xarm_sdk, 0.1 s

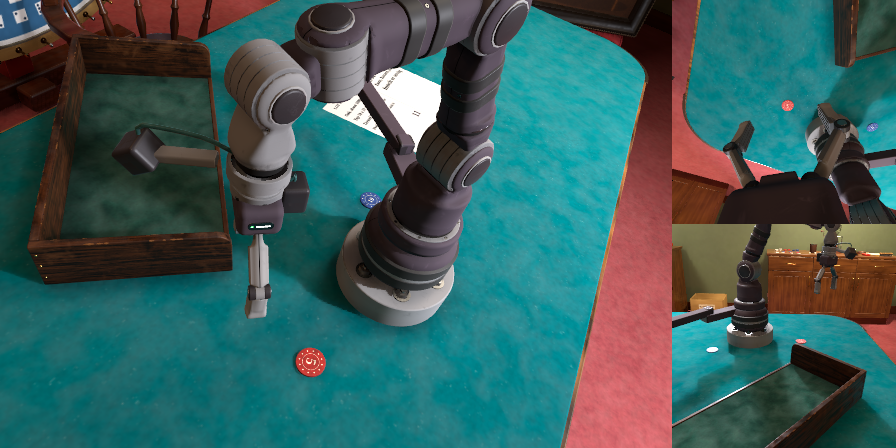R 241 105 215, 0 0 -100, 0 -100 0, 80. Camera 291 346 568, -30 -60 -74, -95 23 20
arm.set_servo_cartesian([240.8, 104.7, 215.2, 180.0, 0.0, 0.0])
arm.set_gripper_position(735)

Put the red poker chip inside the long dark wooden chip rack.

arm.set_servo_cartesian([205.4, 113.1, 165.2, 180.0, 0.0, 0.0])
arm.set_gripper_position(508)
